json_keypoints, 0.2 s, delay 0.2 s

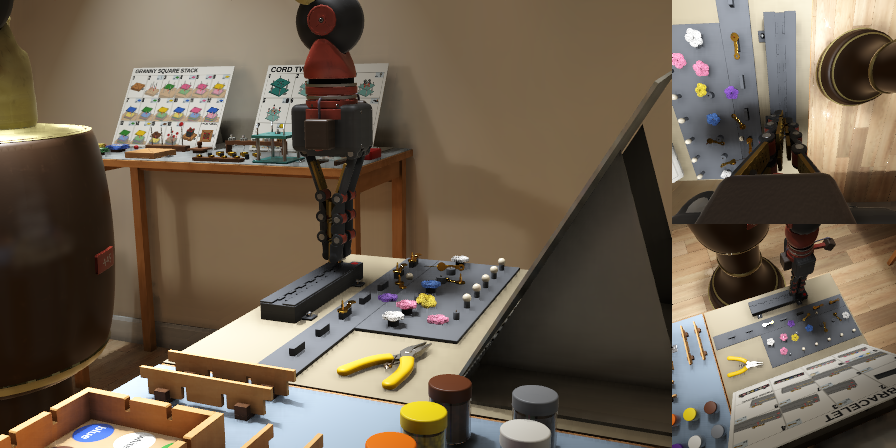R 542 -86 52, 0 -1 -100, -95 33 0, 1. Camera 636 -1063 287, -9 97 -21, 100 9 -2
{"arm": {"points": [541.9, -85.8, 171.9, 551.7, -89.9, 51.9, 531.7, -83.0, 51.9]}}

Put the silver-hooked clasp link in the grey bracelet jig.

{"arm": {"points": [543.8, -84.9, 169.0, 553.0, -88.8, 49.0, 534.1, -82.3, 49.0]}}
